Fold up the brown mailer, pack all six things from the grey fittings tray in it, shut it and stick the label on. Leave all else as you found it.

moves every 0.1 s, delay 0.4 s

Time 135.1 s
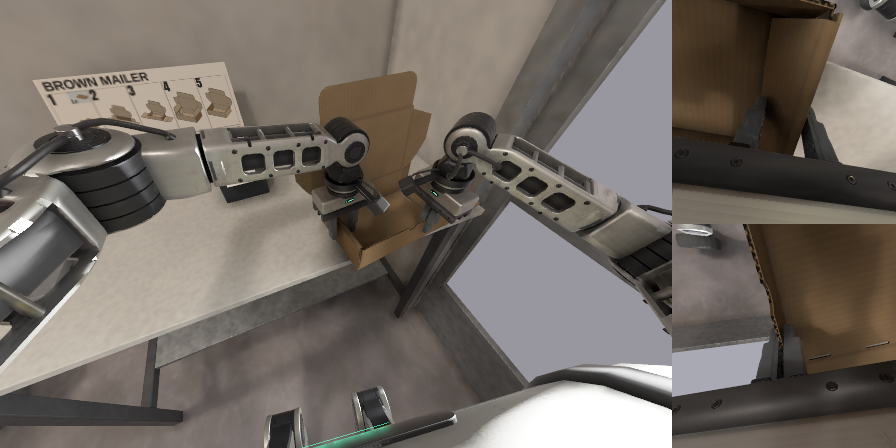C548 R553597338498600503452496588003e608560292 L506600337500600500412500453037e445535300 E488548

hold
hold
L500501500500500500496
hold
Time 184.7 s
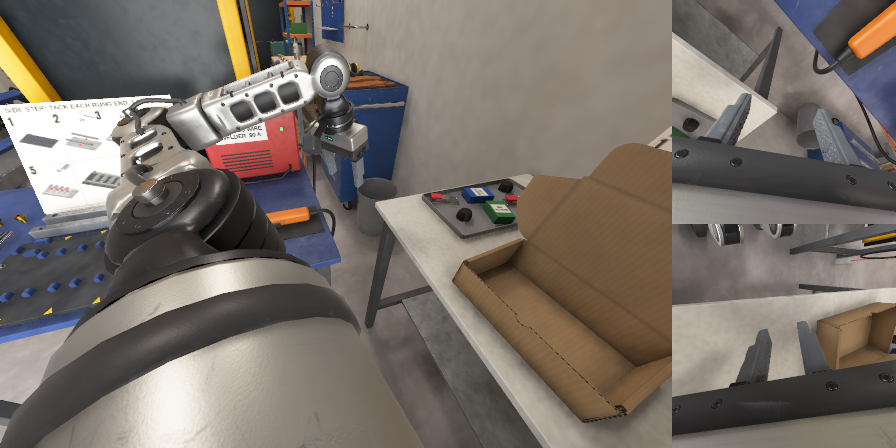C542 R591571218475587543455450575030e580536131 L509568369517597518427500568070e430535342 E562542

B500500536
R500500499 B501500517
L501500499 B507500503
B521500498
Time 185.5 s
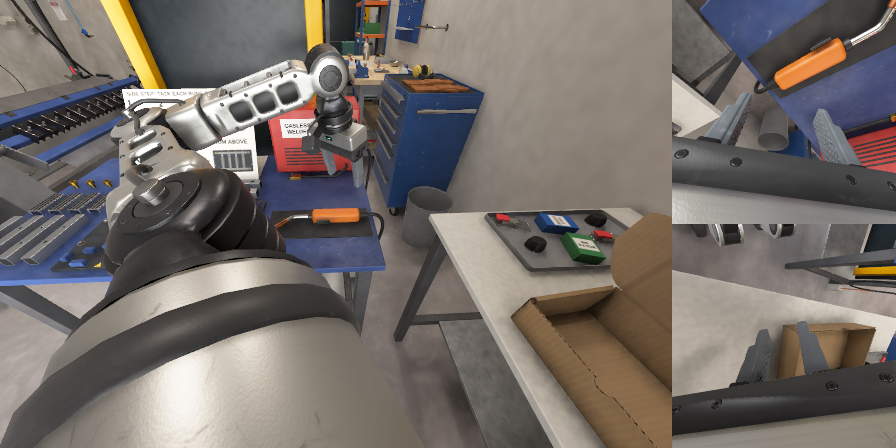C542 R592570219475587543455451575030e581536130 L509568369517597518427500568070e435535344 E562542

B551500500
B541500500
B527500500
B512500499
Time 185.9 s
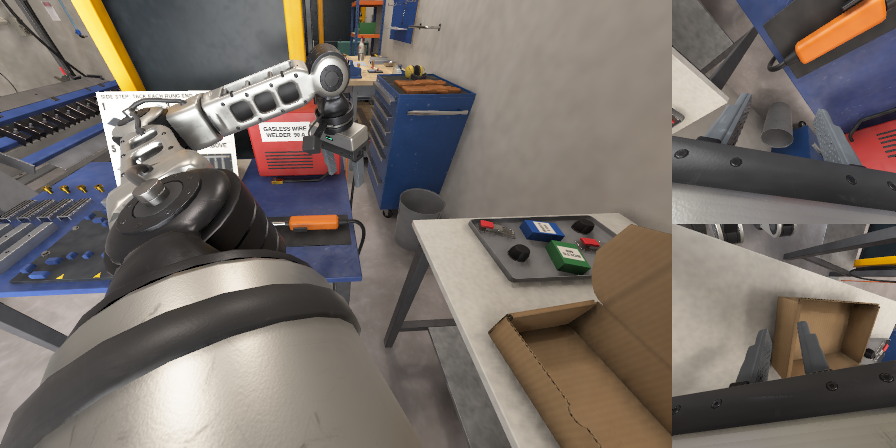C542 R591571219475587543455451575030e581536131 L509568369517597518427500568070e435535344 E562542

B501500493
B498500481
R500500499 B499500466
R501500499 L502500500 B500500452
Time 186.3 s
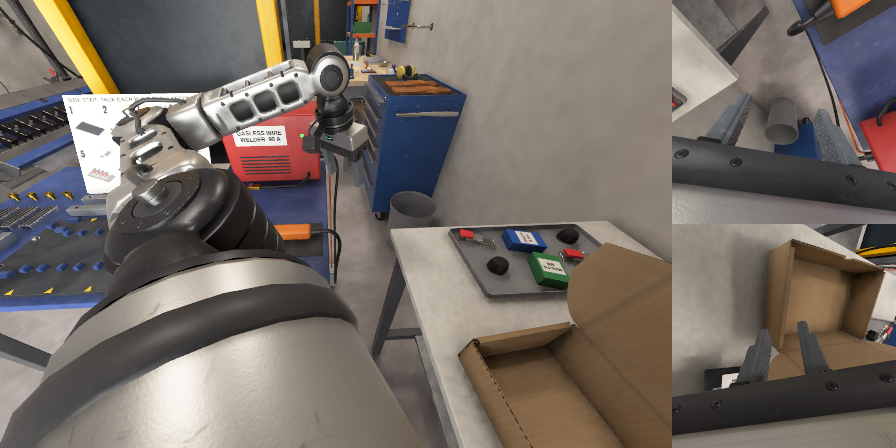C542 R591571219475587543455451575030e578536129 L509568369516597517427500568070e432535342 E562542

L502500500 B500500441
B501500433
R500500499 B501500428
L501501500 B500500425
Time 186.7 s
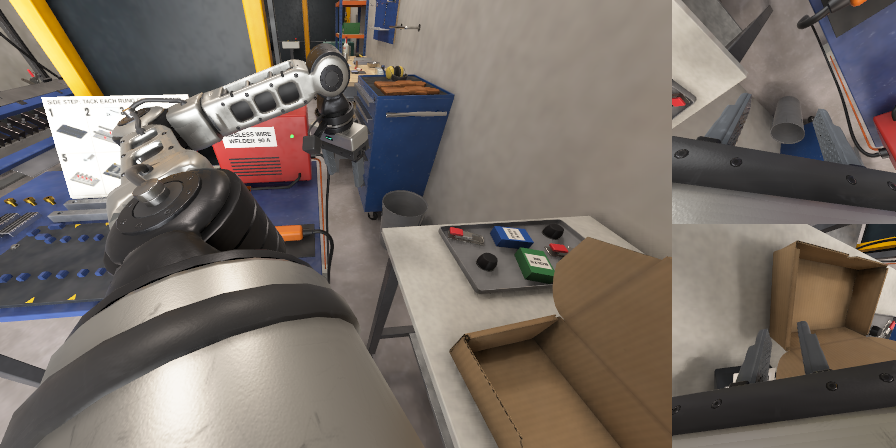C542 R591571218475587543455451575030e576536127 L509568369517597518427500568070e435535344 E562542

B500500425
B500500429
B500500436
B500500445
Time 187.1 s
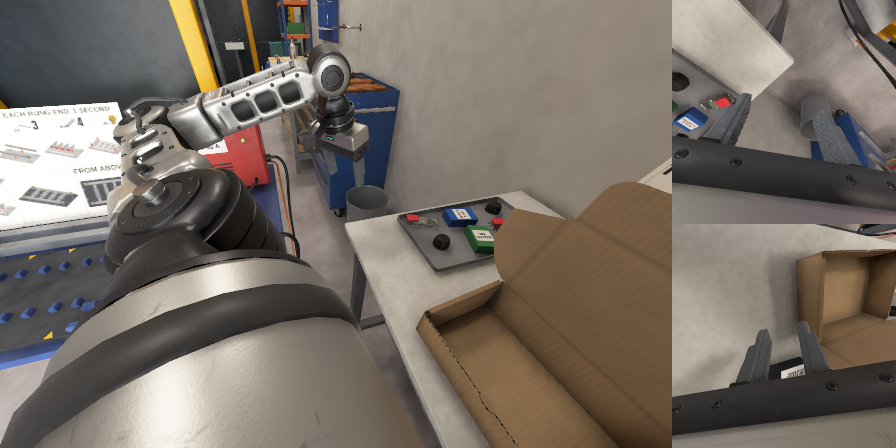C542 R591570218475587543455451575030e575536126 L509568369517597517427500568070e436535344 E562542

B500500455
R500500501 L499500500 B500500468
B500500483
R500500501 L498500501
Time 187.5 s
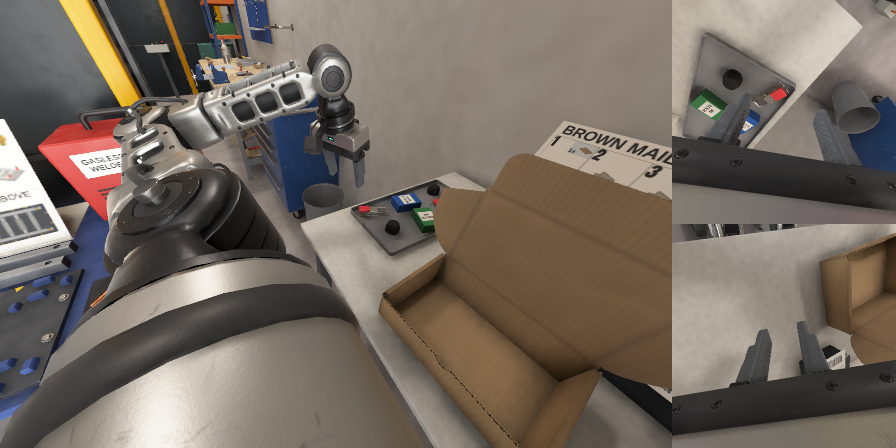C542 R591570218475587543455450575030e576536127 L509568369516597518427500568070e435535344 E562542

R500500501
hold
hold
hold
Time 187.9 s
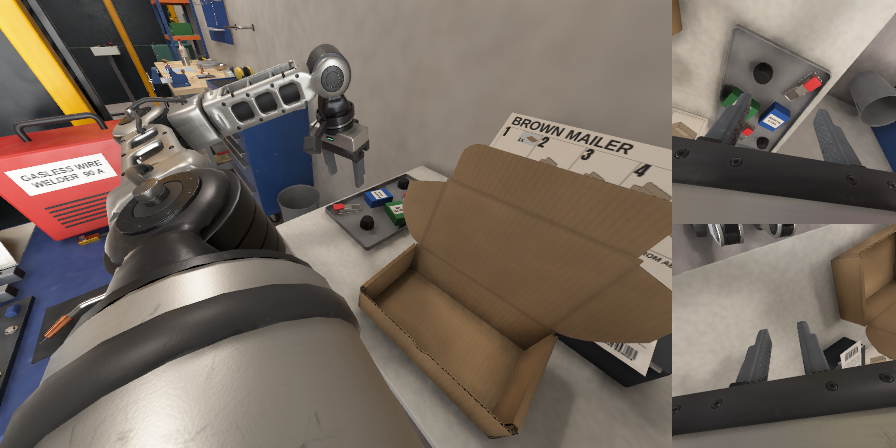C542 R591570218475587543455450575030e578536129 L509568369516597518427500568070e433535343 E562542

E492502
E468507
E437514
E413520
E409521
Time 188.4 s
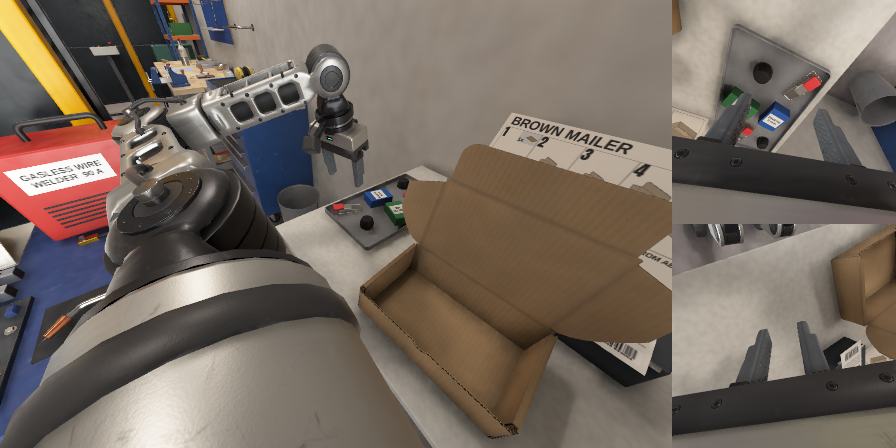C542 R591571218475587543455451575030e579536129 L509568369517597518427500568070e432535342 E562542

E429516
hold
hold
hold
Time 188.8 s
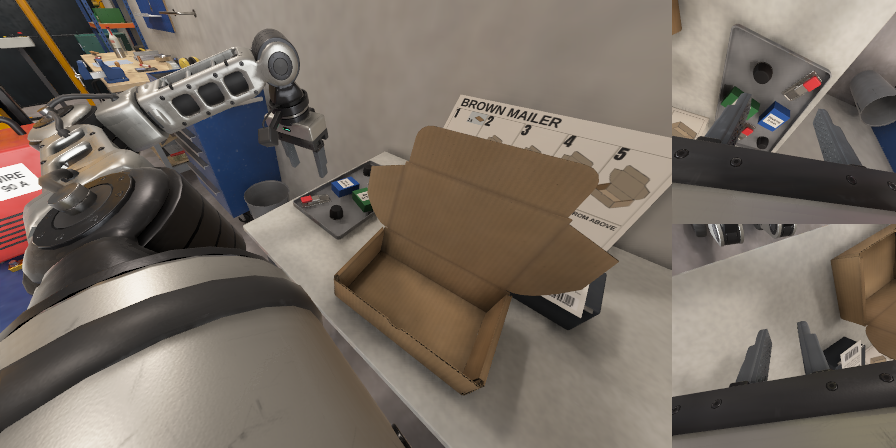C545 R592570242465587535438451561030e603535153 L474567367512597521412500547070e407534322 E547545

hold
hold
hold
hold
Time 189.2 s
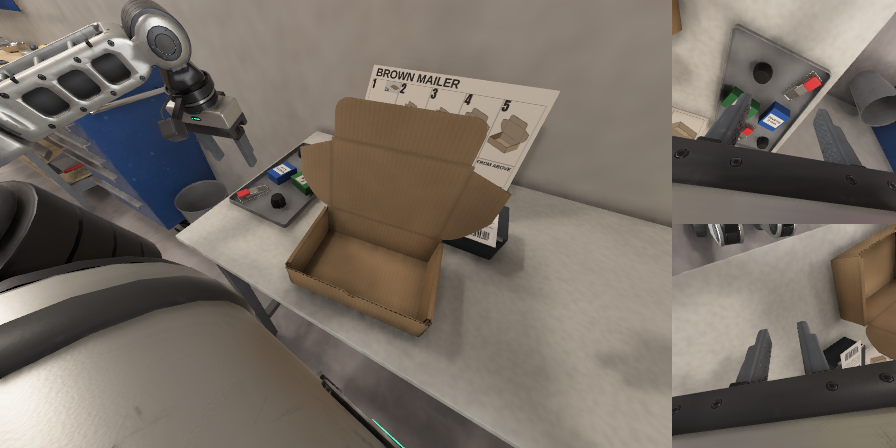C548 R589569260459587528427451548030e616535174 L449566360507597523405500530070e392533303 E536548

Re499494499 L503505502499501500503e501493502
L507510504498502501497
L510515506497503501500
L511520507496503502500
L512521508495503502500
L513523508495503502497
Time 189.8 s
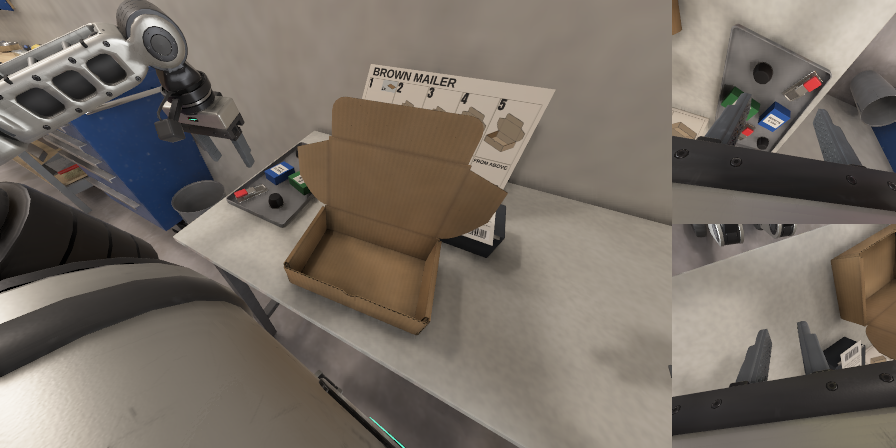C548 R589570260459587528427451548030e616535174 L450569360507597522405500530073e392533304 E536548

L513524508496504501500
L513524507496504501500
L511524507496503501500
L510525507497502501500
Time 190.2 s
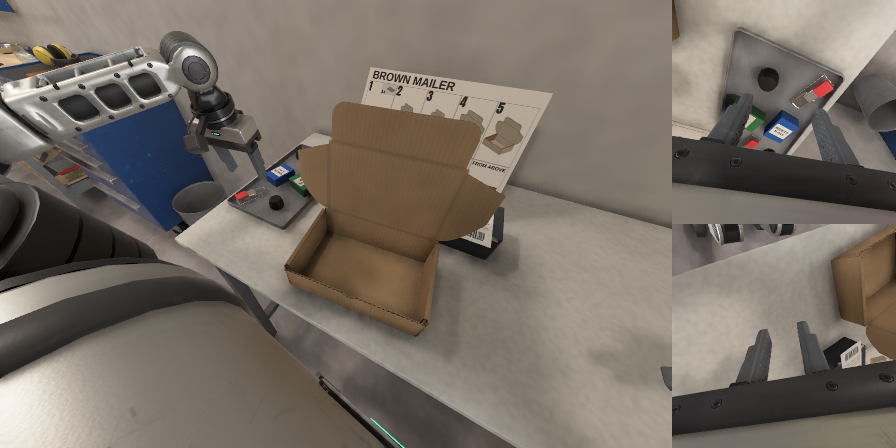C548 R589571260459587528427451548030e616535174 L454578363505599515406500535064e396531311 E536548

L507524505
L505521503499501500503
L503520501
L502520501500500500496
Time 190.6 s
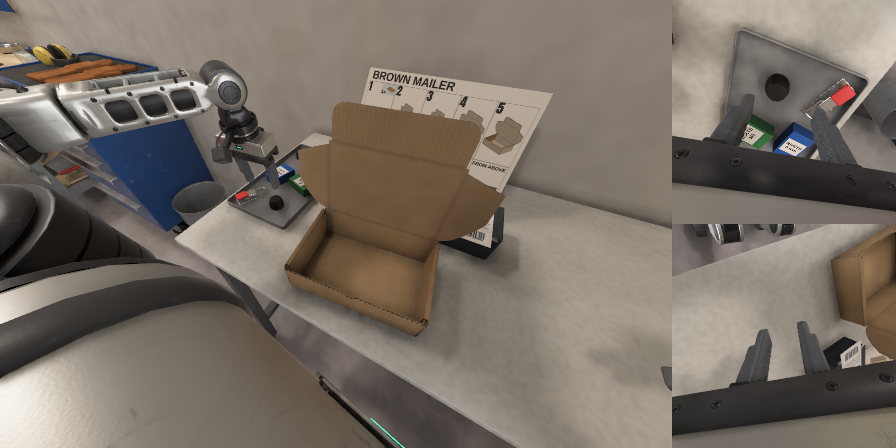C548 R589571260459587528427451548030e616535174 L460588366504600509408500539064e402530317 E536548

L501520502
L500519501
L500516501
L500512501
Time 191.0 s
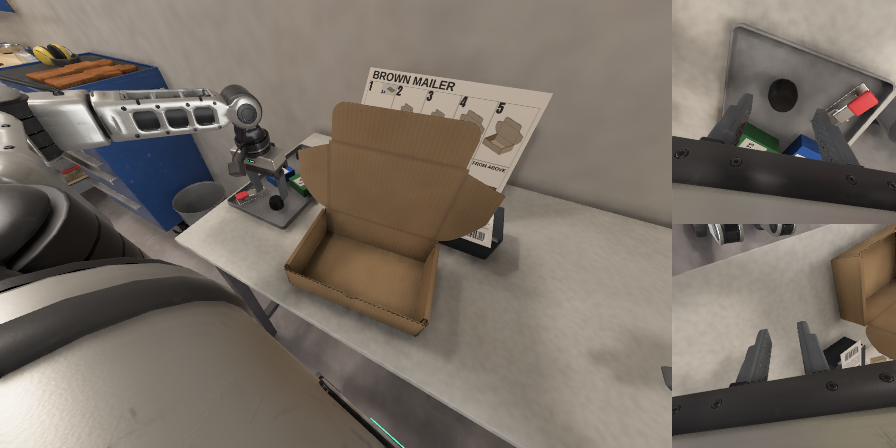C548 R589571260459587528427451548030e616535174 L462598368504600507409501540067e404531320 E536548

L500507500
L500503500
hold
hold
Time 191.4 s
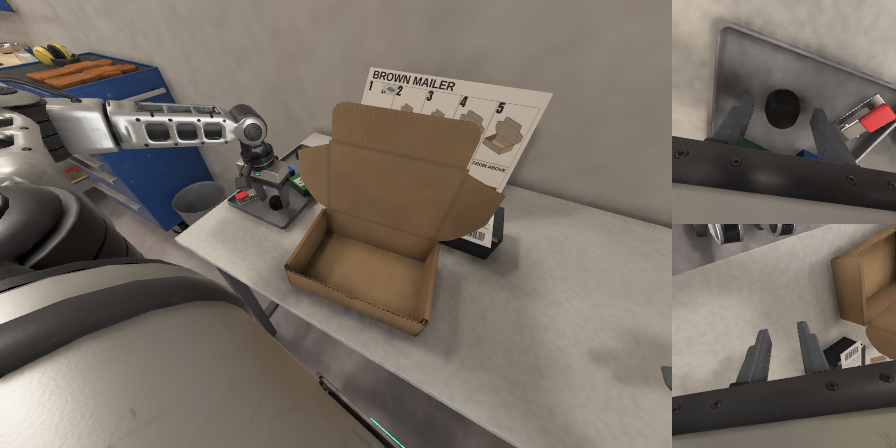C548 R589571260459587528427451548030e616535174 L462605368504600508408500540062e405531321 E536548

L500500500500500500489
hold
hold
hold
L500500500500500500483
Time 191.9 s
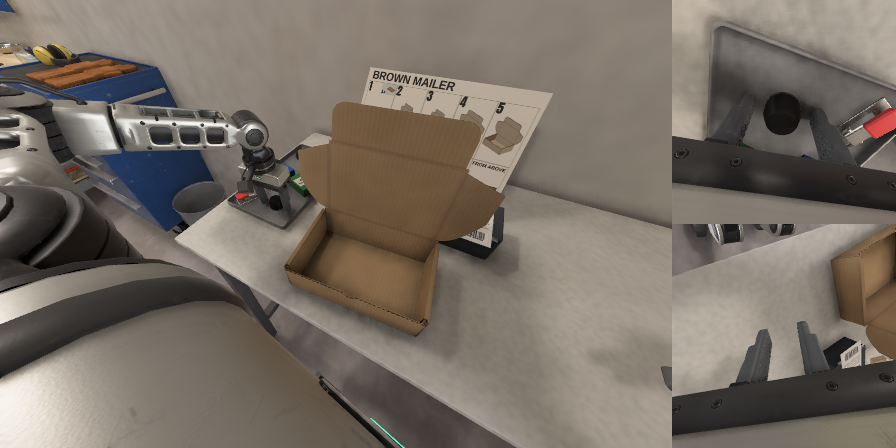C548 R589571260459587528427451548030e616535174 L462607368504600508408500540062e405531322 E536548

hold
hold
hold
L500500500500500500490
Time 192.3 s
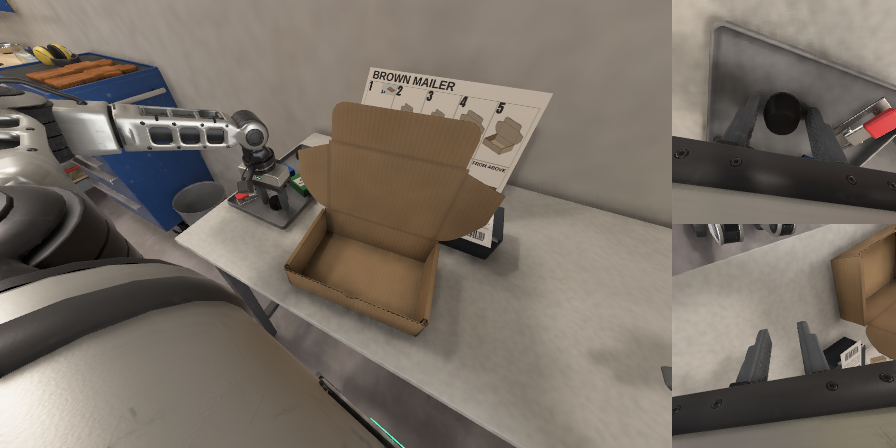C548 R589571260459587528427451548030e616535174 L462607368504600508408500540040e405531322 E536548

L500500500500500500490
L500500500500500500490
hold
hold
hold
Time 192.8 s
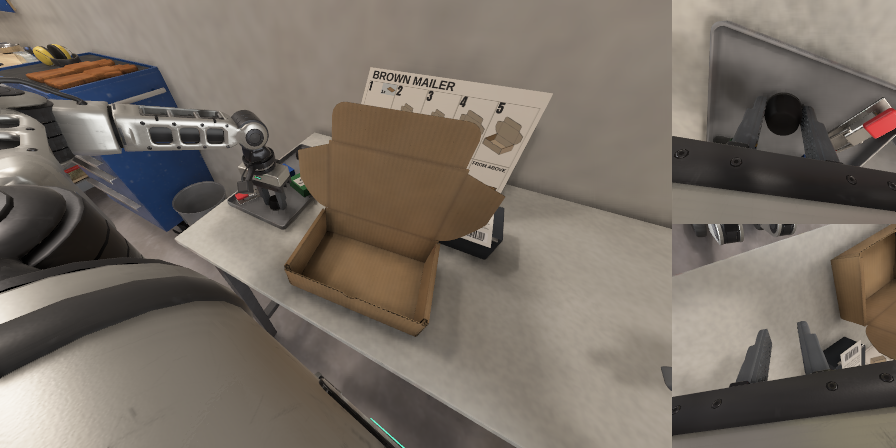C548 R589571260459587528427451548030e616535174 L462607368504600508408500540038e405531322 E536548

L500495499
L500490498
L500485498
L500483498
L499481496
L497481493
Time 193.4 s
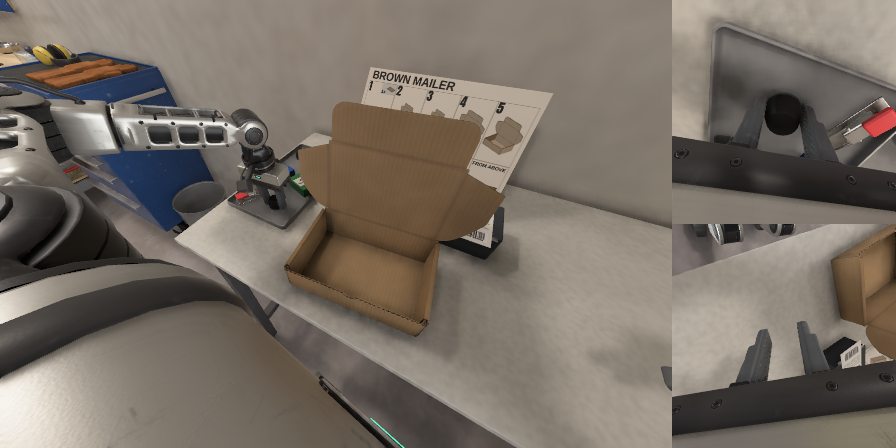C548 R589571260459587528427451548030e616535174 L462605368504600508408500540038e405531321 E536548

L497480484
L497480475
L499480467
L501482462
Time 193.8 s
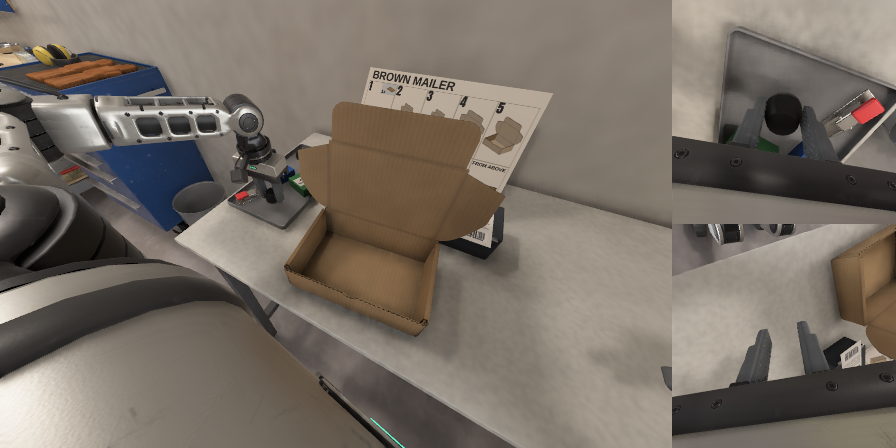C548 R589571260459587528427451548030e616535174 L461597366504600508408500540038e402531318 E536548

L506485464e492505487
L511489468
L520492469
L528493468
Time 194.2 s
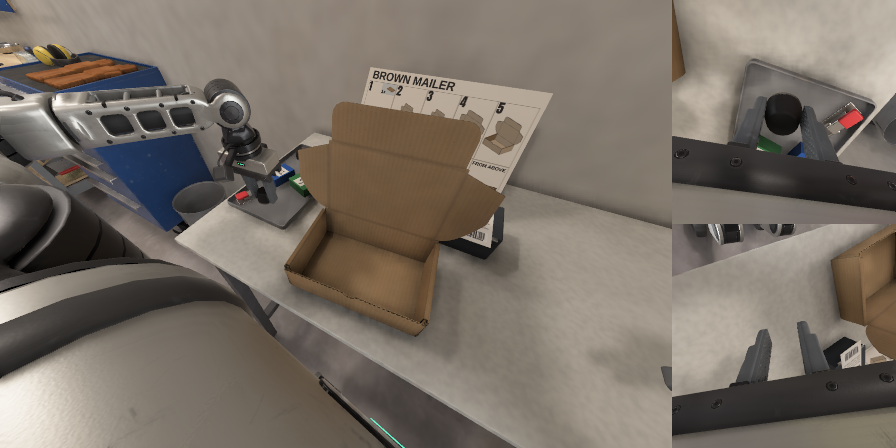C548 R589571260459587528427451548030e616535174 L461589353504600508408500540038e397530311 E536548

L533494466
L536495467
L538497470e530492534
L539500474
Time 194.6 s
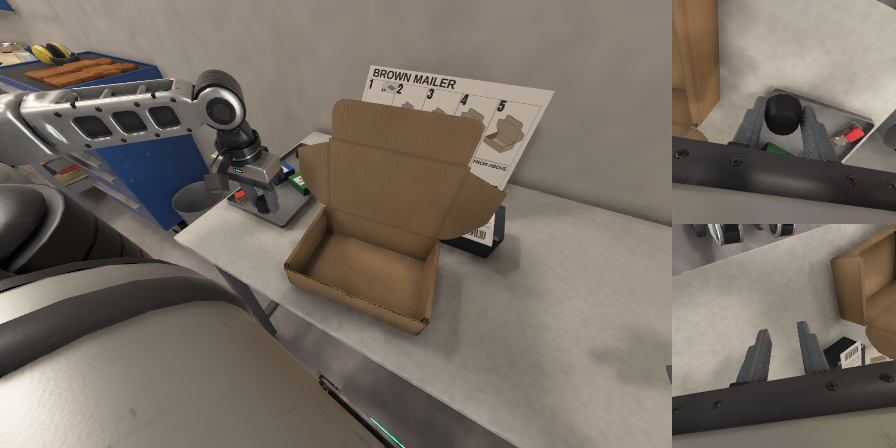C548 R589570260459587528427451548030e617535174 L468583339504600508408500540038e398530313 E536548

Re501498499 L542502477e545489538
L544503479
L547502481
L550504481
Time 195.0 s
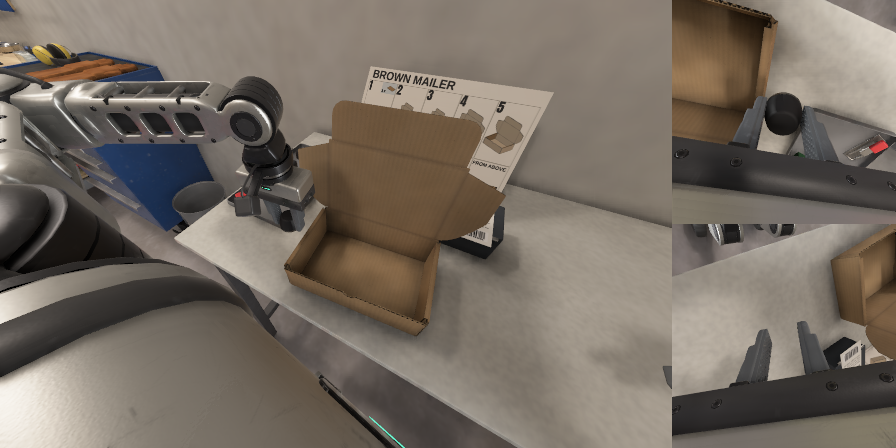C548 R589571260459587528427451548030e616535174 L484583326503600508408500540038e410529326 E536548

L550507483
L549508485
L545509487
L541511488
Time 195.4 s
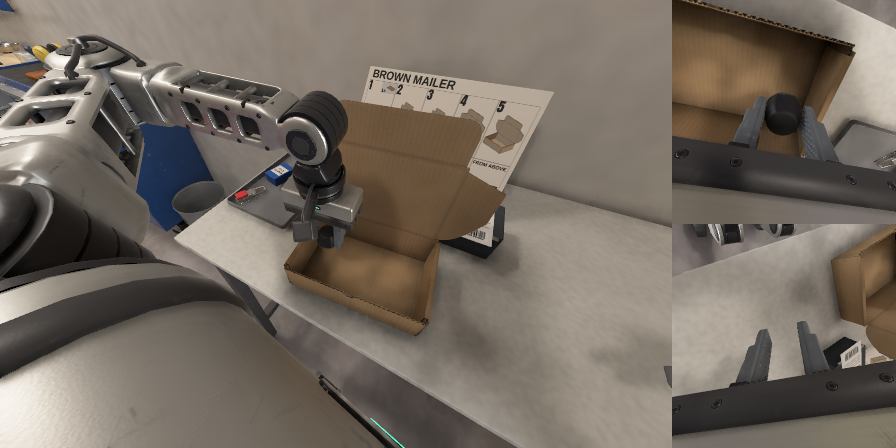C548 R589570260459587528427451548030e616534174 L504584317503600508408500540038e436525340 E536548

L534512491e539503500
L527512493
L518512495
L511514496
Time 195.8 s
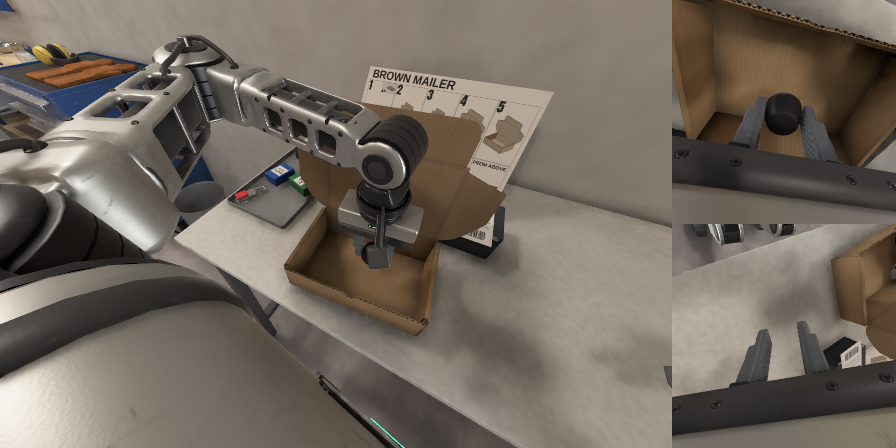C548 R589570260459587528427451548030e616534174 L523588311503600508408500540038e460526344 E536548

L506517498
L505519500
L504521499
L503520499
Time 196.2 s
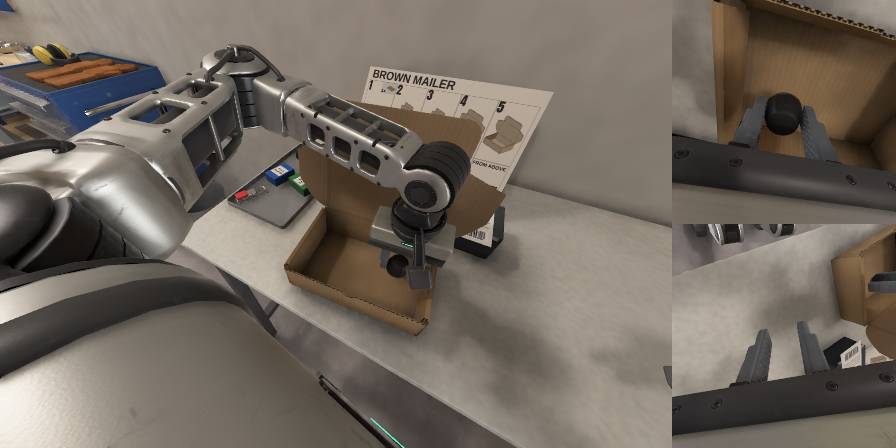C548 R589570260459587528427451548030e616534174 L532594309504600508408500540038e470529343 E536548

L503517499
L502512499
L500507499
hold
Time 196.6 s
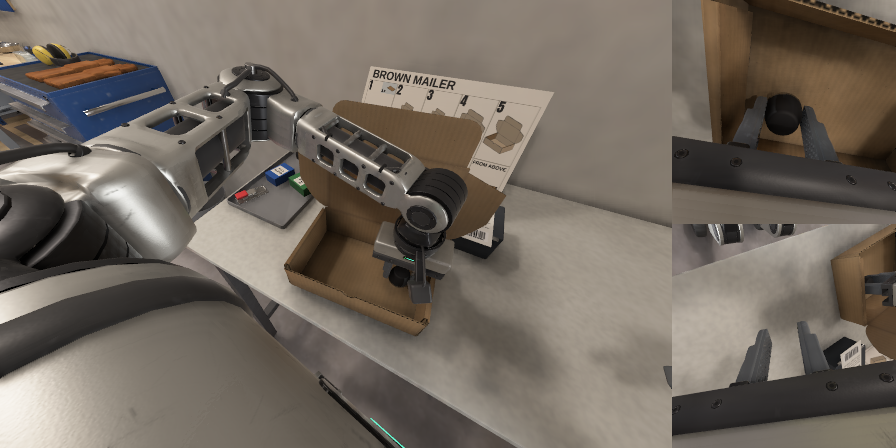C548 R589570260459587528427451548030e616534174 L534602308504600508408500540038e473534343 E536548

hold
hold
L500499500500500500515
L500500501500500500507
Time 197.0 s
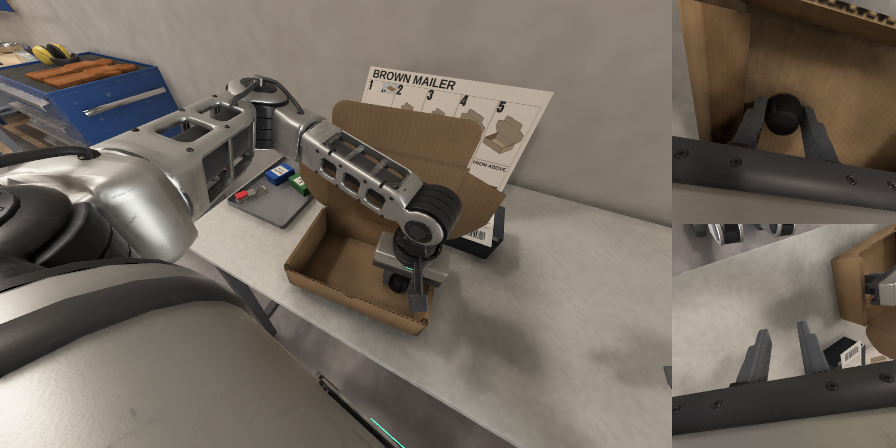C548 R589570260459587528427451548030e616534174 L534606308504600508408500540038e473536343 E536548

hold
hold
hold
hold
hold
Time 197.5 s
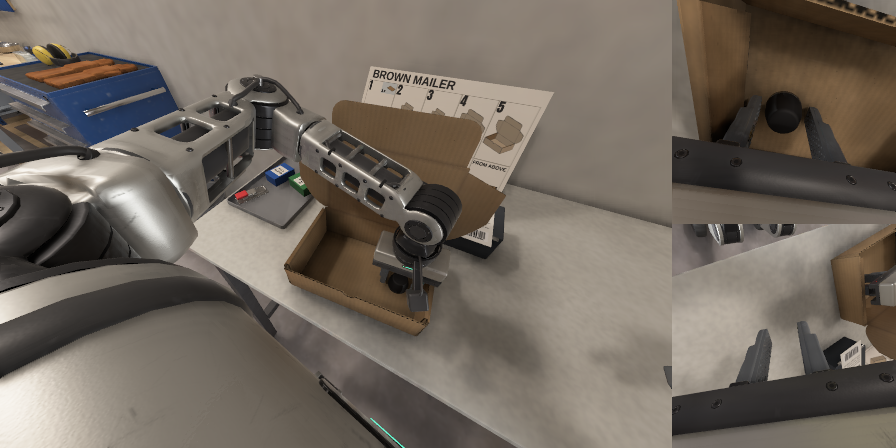C548 R589570260459587528427451548030e616534174 L534606308504600508408500540045e473536343 E536548

hold
L499498500
L499493501
L499487501
L499481500
L498478500e498485501
L498479500
L493483501
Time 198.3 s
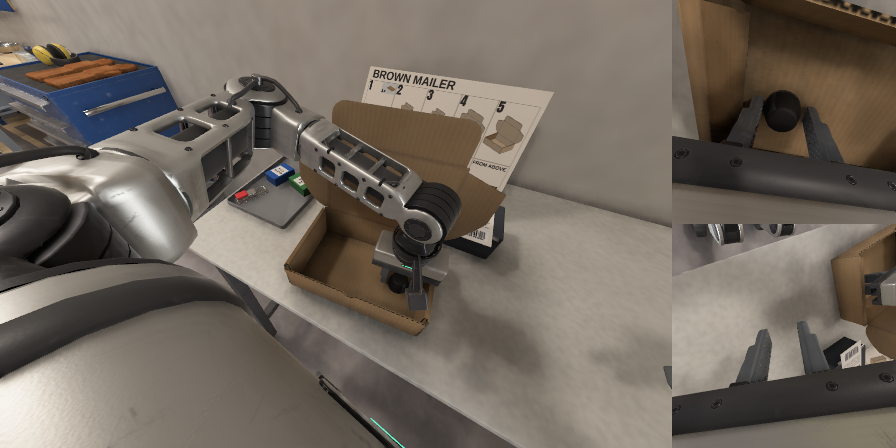C548 R589570260459587528427451548030e616534174 L534604308504600508408501540045e472534343 E536548

L485485503500501501500
L476485506500502501500
L467485509499502501500
L460486512499502501500
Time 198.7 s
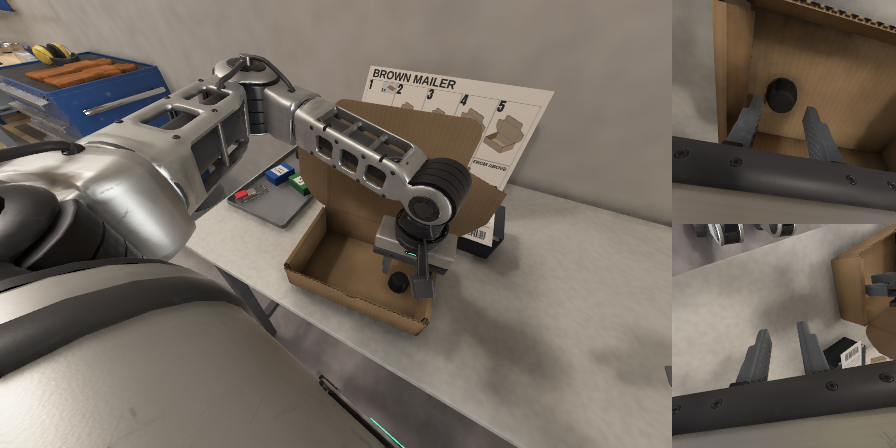C548 R589570260459587528427451548030e616534174 L533595308504600508408501540045e470529343 E536548

L456487514499503501500
L454489516499504501500
L453490517499504501500e438496485
Re500500500 L455493518499504501503
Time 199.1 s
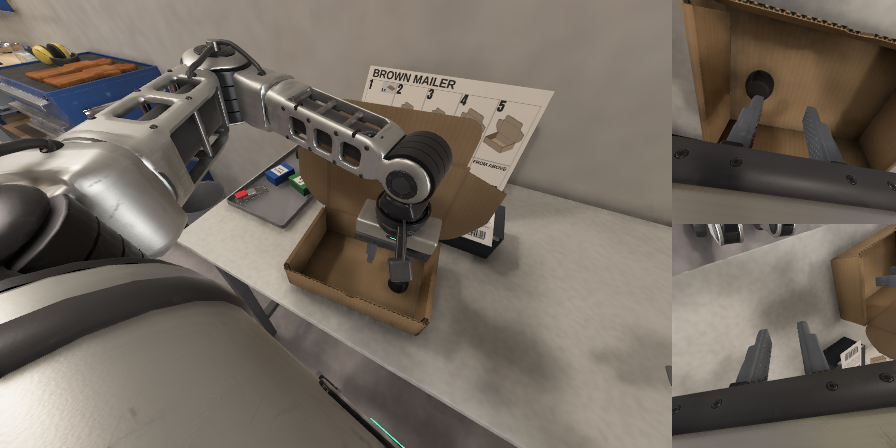C548 R589570260459587528427450548030e616534174 L521588312503600507409500542045e455526344 E536548

L458496520499504501500
L458499522498504502494
L456499524498506502500
L454501526498507502494
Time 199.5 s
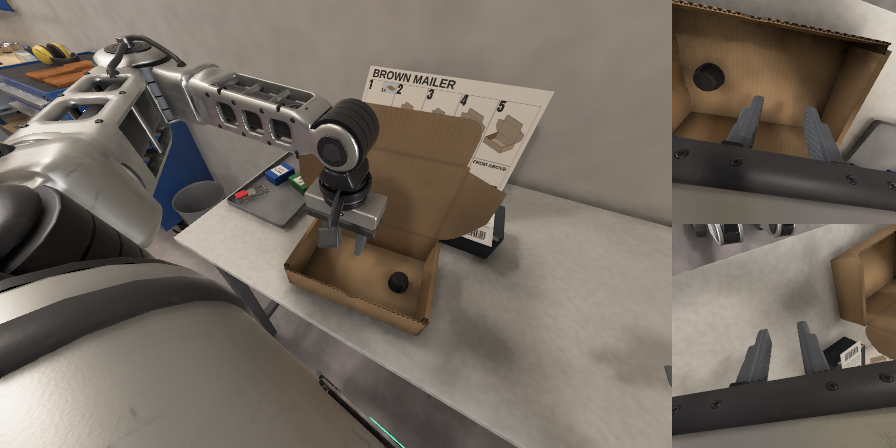C548 R589571260459587528427450548030e616535174 L502585319503600505412500547046e429526338 E536548

L454501528498508503500
L454500529498509503500
L456500529498509502500
L459501528498508502497
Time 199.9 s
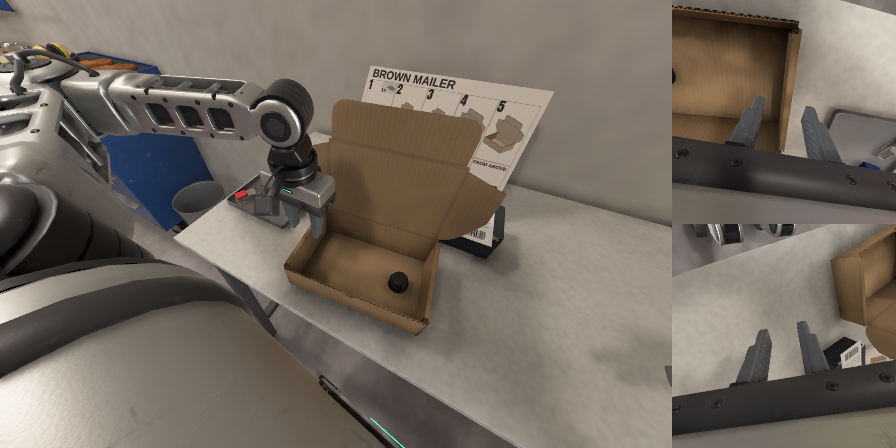C548 R589570260459587528427450548030e616534174 L483583328502600502416500554041e408529324 E536548

L464502527498508503500
L469504529498508503500
L474506533498508502500
L477509538499508502500
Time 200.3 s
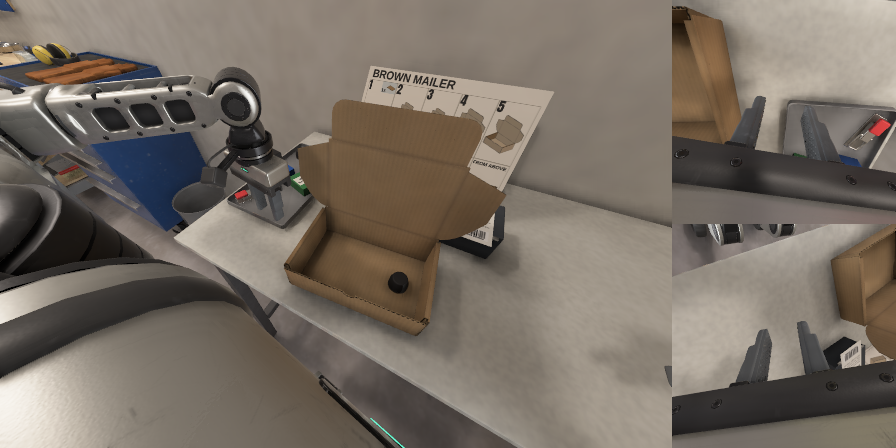C548 R589570260459587528427450548030e616534174 L464583341499600499423500564038e398530313 E536548

L479512543499508502500
L482515544498507502500
L486516543498507502500
L490516535499506502500
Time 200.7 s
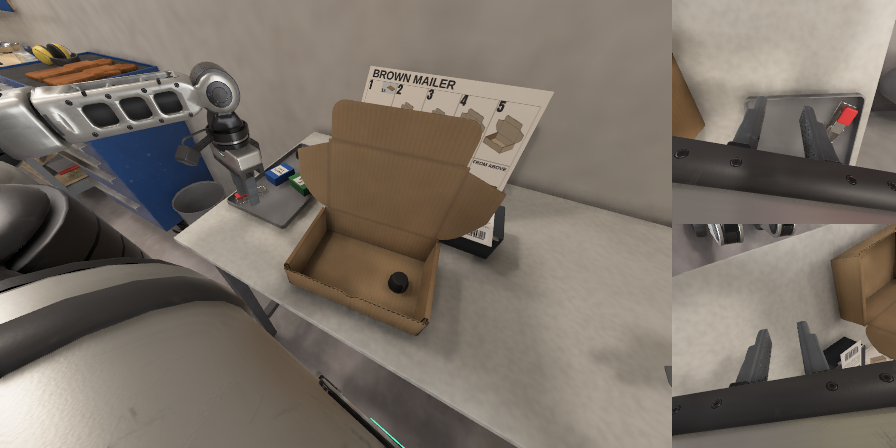C548 R589570260459587528427451548030e616534174 L452585354496600496431500572038e398530312 E536548

L493516525e513498514
L496517515501502501500
L499519508
L499520503
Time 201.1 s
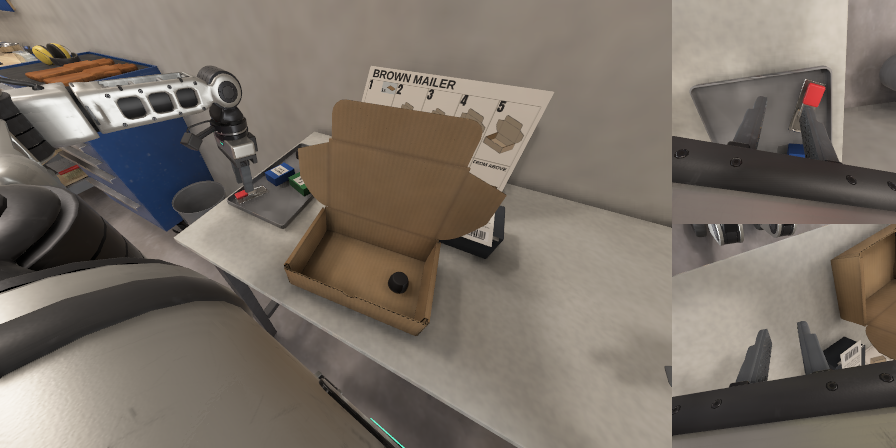C548 R589570260459587528427451548030e616534174 L444592372493599493439501579038e404530321 E536548

L499518502
L499516502
L500511501
L501506500
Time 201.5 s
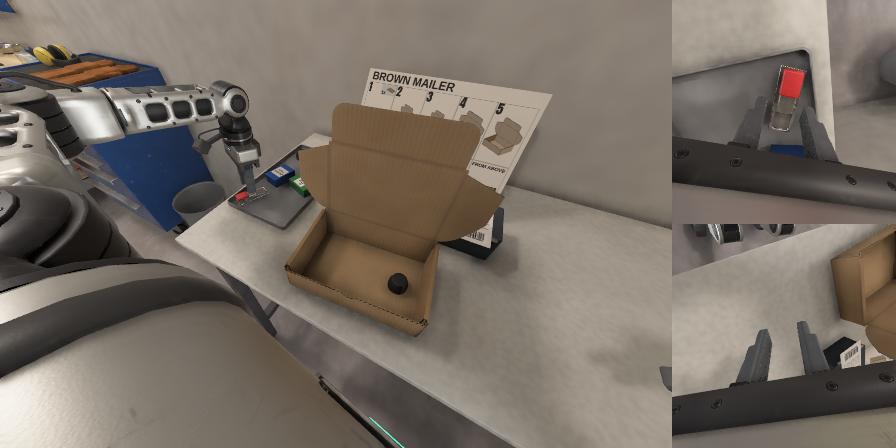C548 R589571260459587528427451548030e616535174 L443600378491599493441500581038e407532324 E536548

L501502500
hold
hold
L500500500
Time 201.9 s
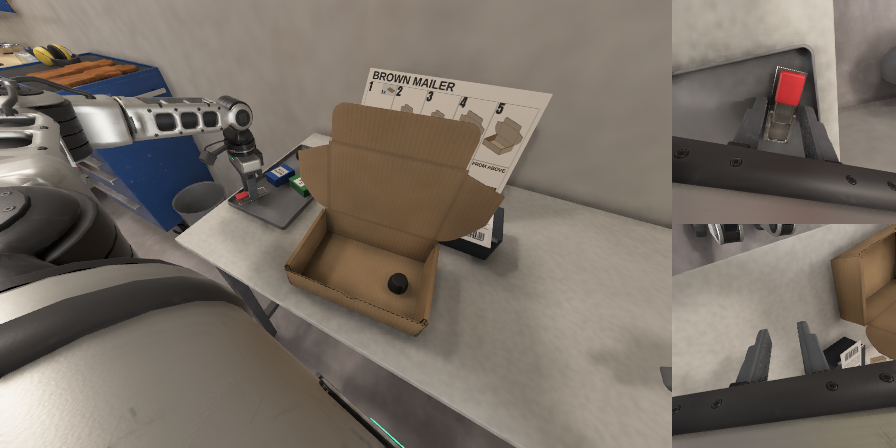C548 R589571260459587528427451548030e616535174 L442606378491599494441500581038e408532324 E536548

L500500500500500500487
hold
hold
hold
L500500500500500500490
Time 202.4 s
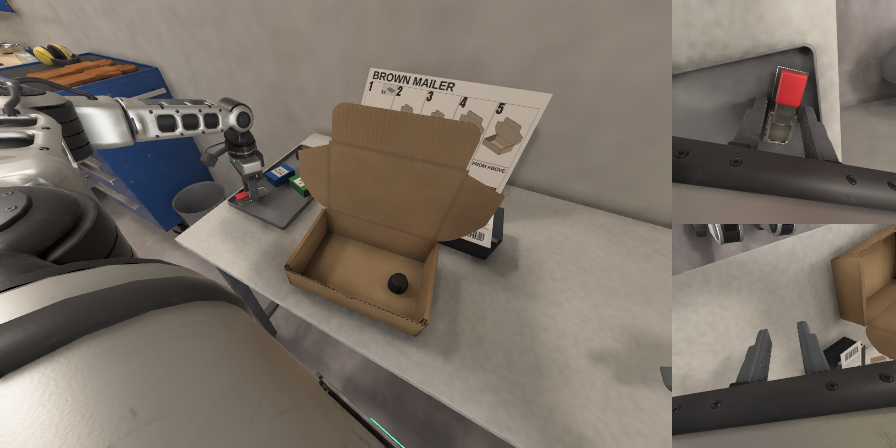C548 R589571260459587528427451548030e616535174 L443607379491599494441500581029e408532324 E536548

L500500500500500500490
L500500500500500500490
hold
hold
hold
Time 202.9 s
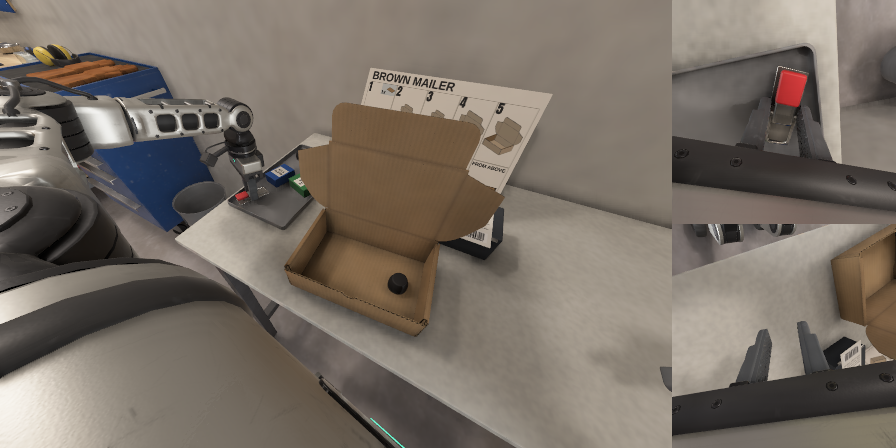C548 R589571260459587528427451548030e616535174 L443607378492599494441500581029e408532324 E536548

L500498500
L501494500
L501490500
L501488499
L500487498
L500486498
L500487498
L501488497
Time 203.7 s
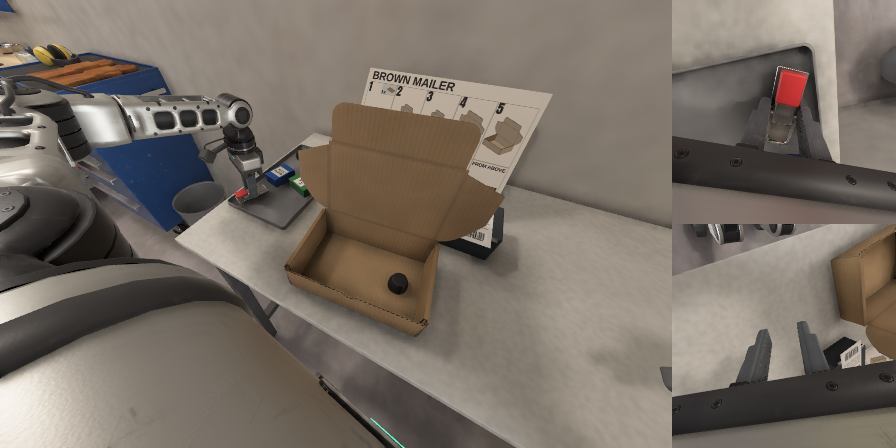C548 R589571260459587528427451548030e616535174 L443603378492599494441500581029e408532324 E536548

L502488493500502500500
L504487487500505500500
L506487481500507500500
L508487476499509500500
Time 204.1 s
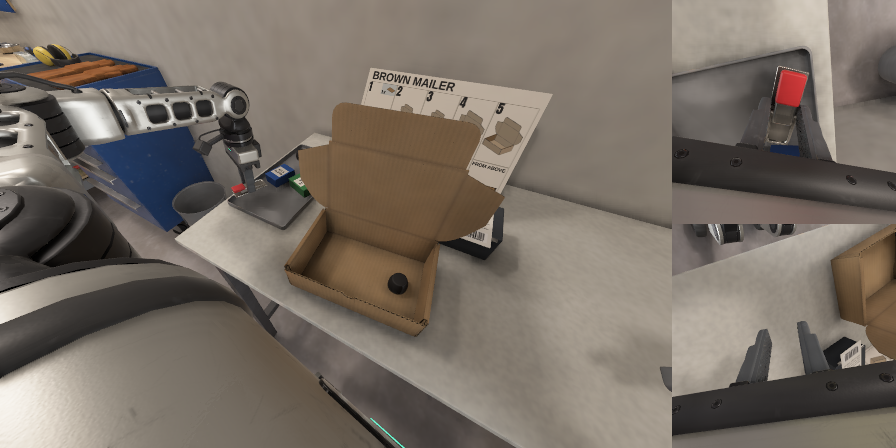C548 R589571260459587528427451548030e616535174 L443598377492599494441500581029e406531323 E536548

L510487471499510500500
L511487468500511500500
L512488468500512500500
L513489469499513500500
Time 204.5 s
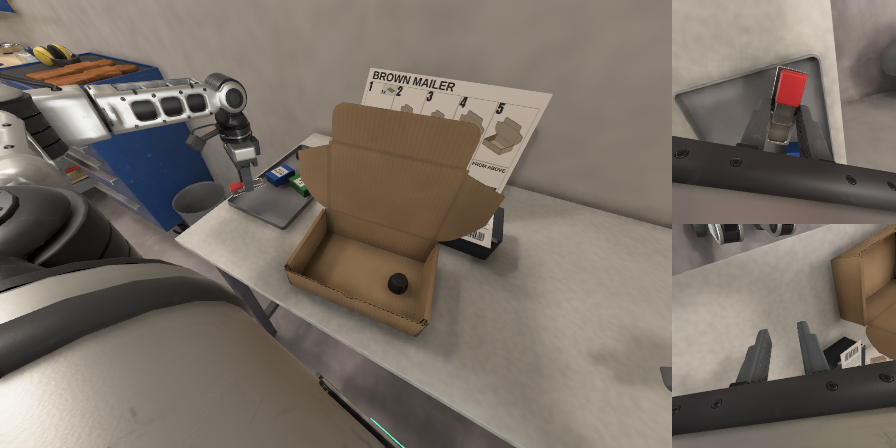C548 R589571260459587528427451548030e616535174 L445592370491599495449500586029e403530319 E536548

L514492471499513500500
L516494472499513500500
L519495472499514500500
L522496471500515500500
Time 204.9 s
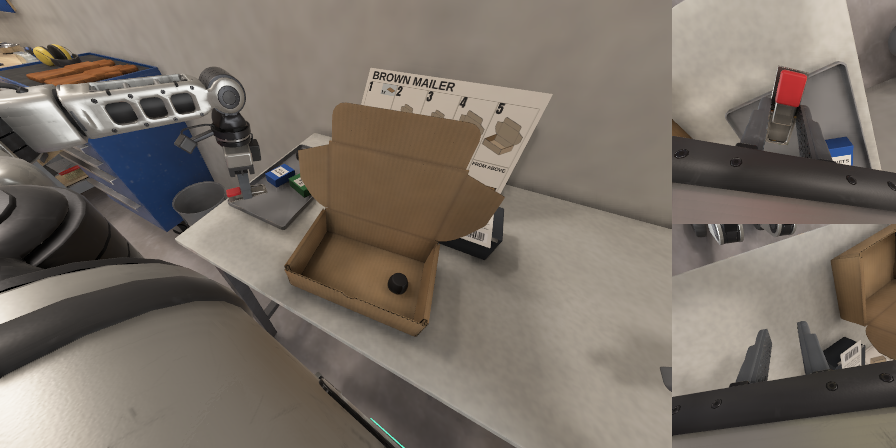C548 R589571260459587528427451548030e616535174 L450587356490599496465500594029e399530314 E536548

L525496469500516499500
L527496468499518499500
L528498469499518500500
L529501470500518500500
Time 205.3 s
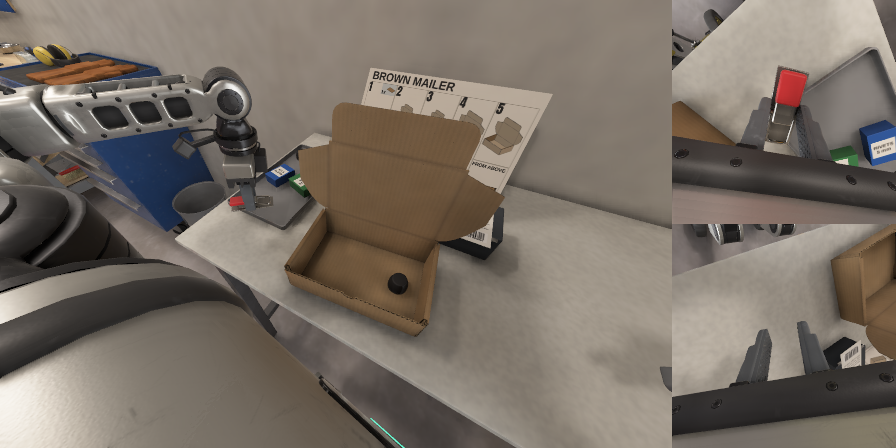C548 R589571260459587528427451548030e616535174 L458585344489599499485500599029e399530314 E536548

L529500472500517500500
Re501500500 L529498474500515500500e525498524
L527498479499511500500
L526499483500509500500
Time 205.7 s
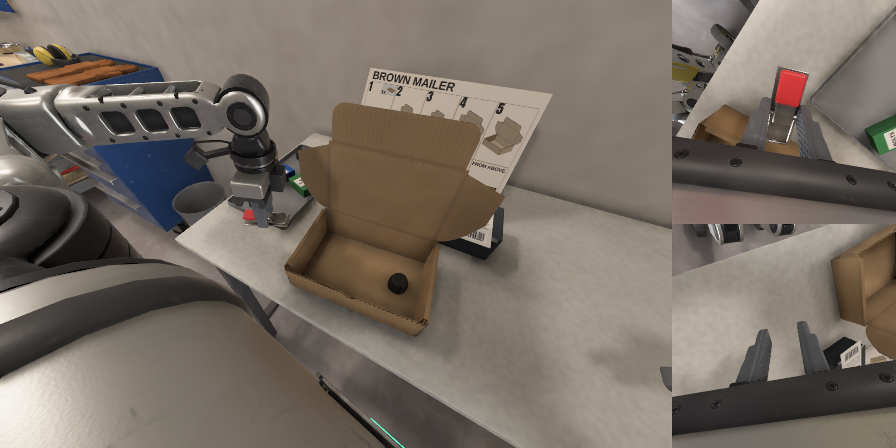C548 R589571260459587528427451548030e616535174 L470584330490599501512500599029e404530320 E536548

L525501485499507500500
L525502486500505499500
L525502487500504499500
L525503487500504500500
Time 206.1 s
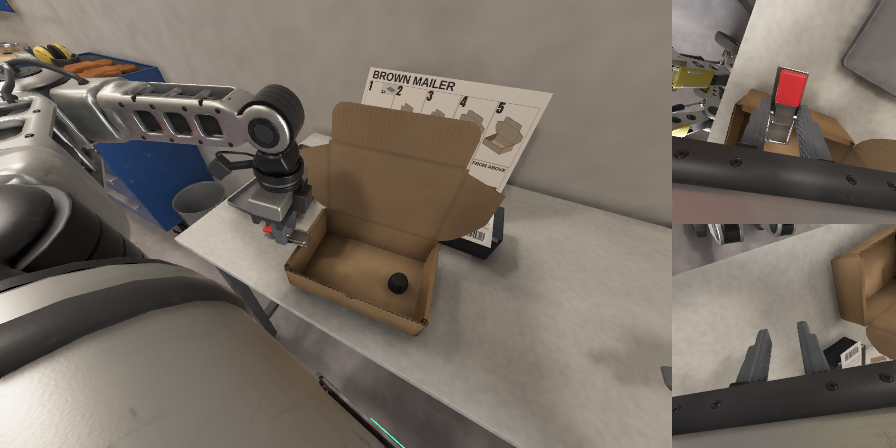C548 R589571260459587528427451548030e616534174 L482583321490599503530500595029e416529331 E536548

L523504488500504500500
L520506490500503500500
L515506492500502500500
L511506494
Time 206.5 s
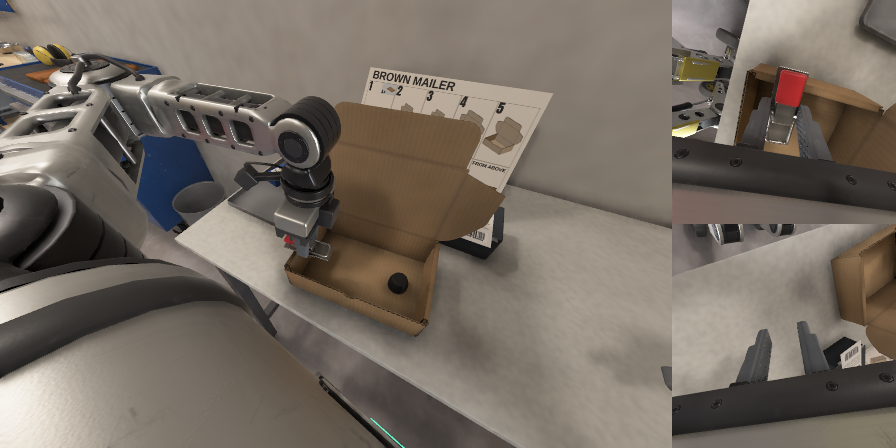C548 R589571260459587528427451548030e616534174 L492585315490599504536500593029e430529339 E536548

L507507496500501499500
L503509497
L501512499
L501514500
